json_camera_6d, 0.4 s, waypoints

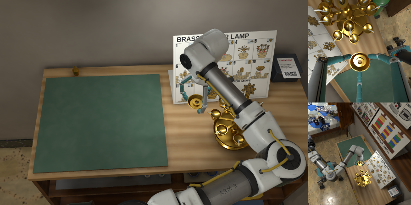R 155 -3 1177, -3 55 83, -79 49 -36, 61, tips 0 -37 199, 32 19 199, -33 19 200. Base. Camera 1183, 3 -55 -83
{"arm": {"position": [0.155, -0.003, 1.177], "rotation": [0.610, 0.672, -0.420, -0.792, 0.494, -0.358], "gripper": 0.061, "thumb": [0.000, -0.037, 0.199], "index": [0.032, 0.019, 0.199], "middle": [-0.033, 0.019, 0.200]}, "base": [0.000, 0.000, 0.000]}

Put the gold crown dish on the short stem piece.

{"arm": {"position": [0.304, -0.021, 1.116], "rotation": [0.609, 0.670, -0.424, -0.793, 0.495, -0.356], "gripper": 0.058, "thumb": [0.000, -0.035, 0.200], "index": [0.032, 0.018, 0.199], "middle": [-0.031, 0.018, 0.200]}, "base": [0.000, 0.000, 0.000]}
